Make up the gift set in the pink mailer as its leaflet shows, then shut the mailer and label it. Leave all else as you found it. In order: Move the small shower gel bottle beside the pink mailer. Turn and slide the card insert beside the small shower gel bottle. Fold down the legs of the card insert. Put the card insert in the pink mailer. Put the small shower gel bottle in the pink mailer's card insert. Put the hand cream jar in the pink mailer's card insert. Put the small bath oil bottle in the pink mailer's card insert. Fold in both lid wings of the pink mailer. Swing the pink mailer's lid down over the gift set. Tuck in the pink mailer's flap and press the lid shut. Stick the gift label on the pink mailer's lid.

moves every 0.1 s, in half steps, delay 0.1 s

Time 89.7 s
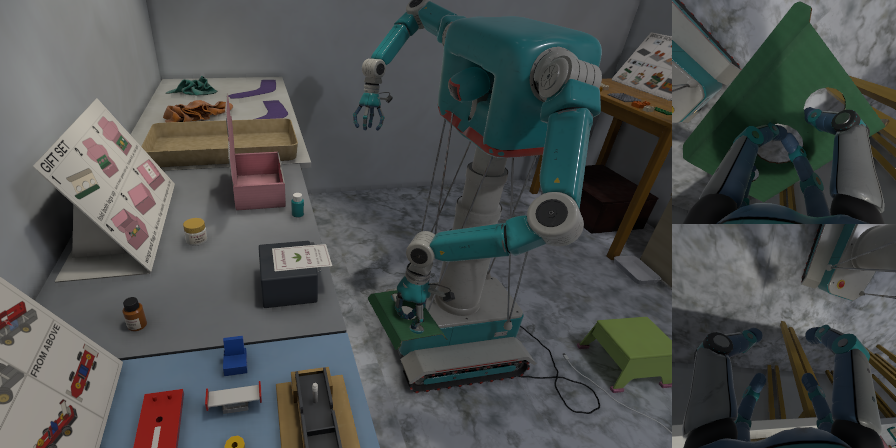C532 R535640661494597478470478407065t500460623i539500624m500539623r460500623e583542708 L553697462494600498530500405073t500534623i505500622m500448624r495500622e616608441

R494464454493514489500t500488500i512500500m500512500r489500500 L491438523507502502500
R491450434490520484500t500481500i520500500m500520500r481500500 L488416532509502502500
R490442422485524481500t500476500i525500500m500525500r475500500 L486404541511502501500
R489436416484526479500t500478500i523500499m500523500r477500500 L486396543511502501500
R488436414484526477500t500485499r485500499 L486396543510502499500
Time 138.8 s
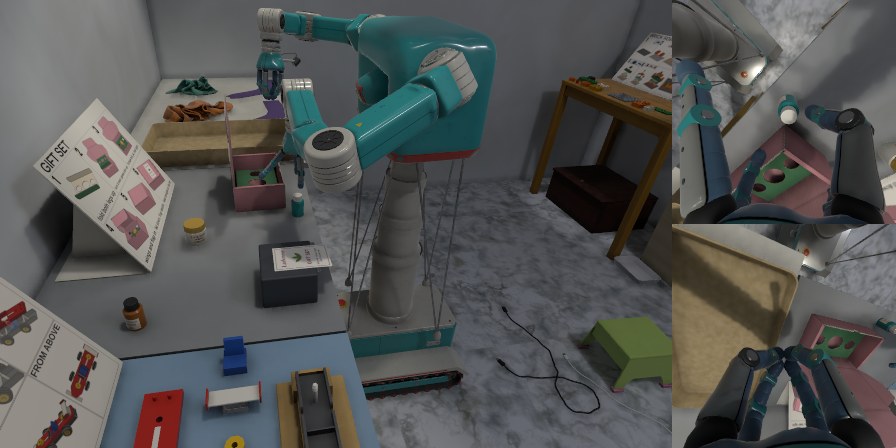C532 R451593593495598479473478406005t500491623i509500623m500509623r491500624e476553672 L480619505500600500518500402065t500539623i594500610m500461623r406500610e502576436

Lt500506502i499500501m500495502r500500501
Lt500515503i492500506m500484503r508500506
Lt500524502i487500509m500478502r514500510
Lt500525499i484500510m500473499r519500511
Lt500516498i485500508
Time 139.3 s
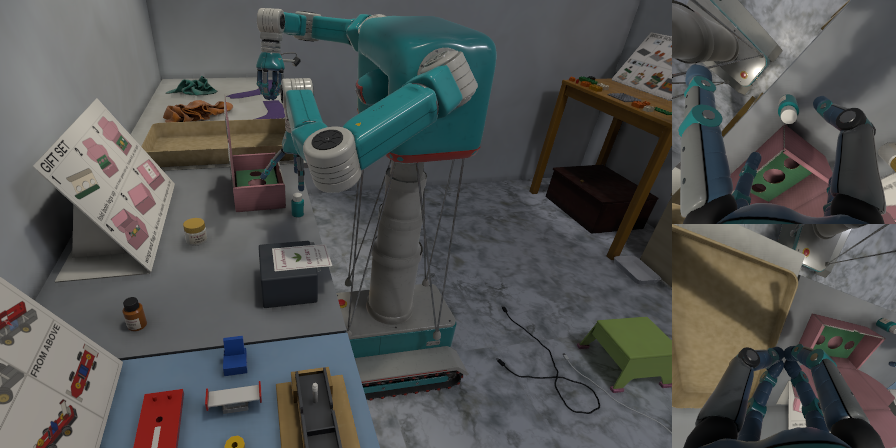C532 R452593593495598479473478406005t500491623i509500623m500509623r491500624e476553672 L480619505500600500518500402103t500559626i585500617m500442626r415500617e502576437

Lt500509498m500489497
Lt500505498i495500502
Lm500499499
L500502500t500496500i495500500m500504500r505500500
L499524494t500487500i488500500m500512500r513500500
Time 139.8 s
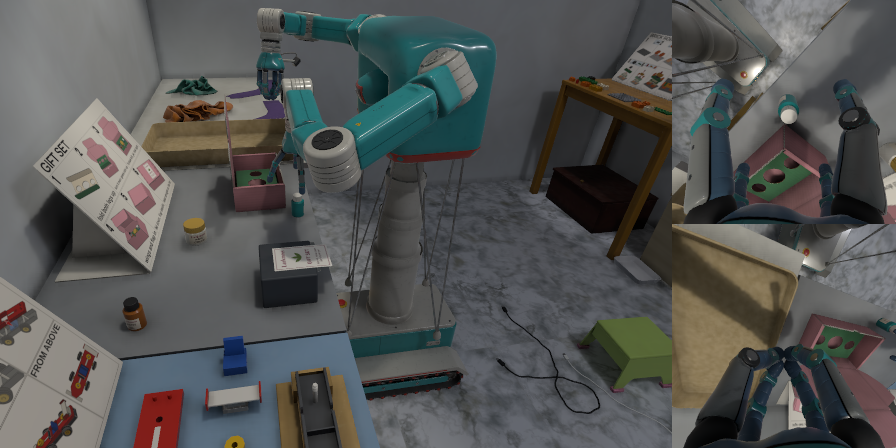C532 R452593593495598479473478406005t500491623i509500623m500509623r491500624e476553672 L480619505500600500518500402126t500572623i571500624m500429623r428500623e502576437

L497548488m500512500
L498556490t500491499i490500499m500510499r511500499
L499552496t500494500i490500500m500510500r511500500
L500530500t500495500i489500500m500511500r512500500
Lt500495500i488500500m500512500r512500500
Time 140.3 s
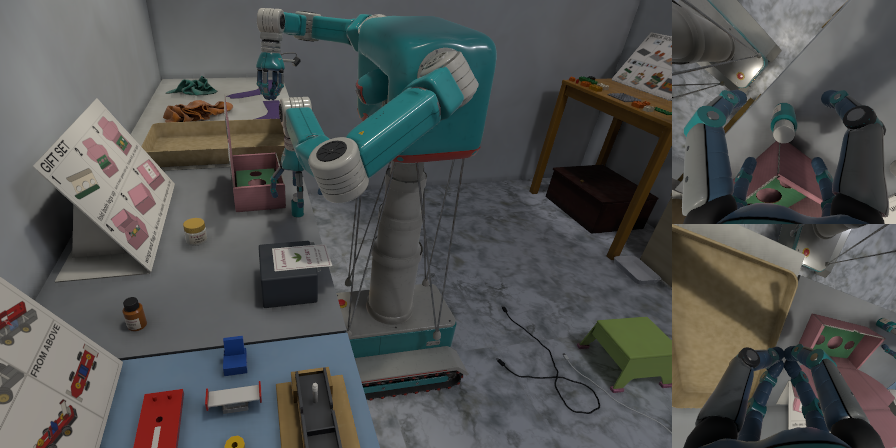C532 R452593593495598479473478406005t500491623i509500623m500509623r491500624e476553672 L479632503500600500518500402098t500557623i555500623m500445623r446500623e505582436

Lt500494500i489500500m500511500r512500500
Lt500493500i489500500m500512500r512500500
Lt500492500i488500500m500511500r511500500
Lt500491500i495500500m500505500r505500500
Lt500491500i495500500m500505500r504500500
